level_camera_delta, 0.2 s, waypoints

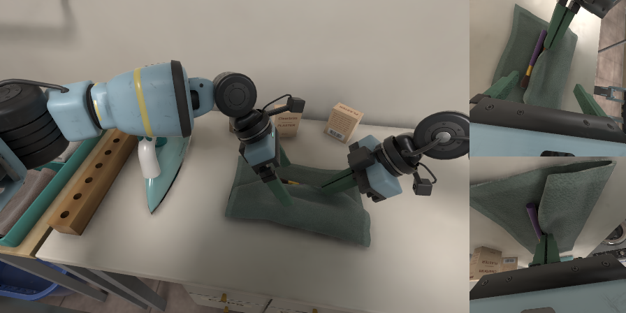R 199 405 269, -56 82 9, -15 0 -99, 2. L 105 386 278, 53 81 -26, -15 -22 -96, 110. Base. Head 9 49. Camera 1279, 0 75 66, 100 0 0

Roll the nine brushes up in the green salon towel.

R499488493500500500499 L501504499 B500500500 E501500
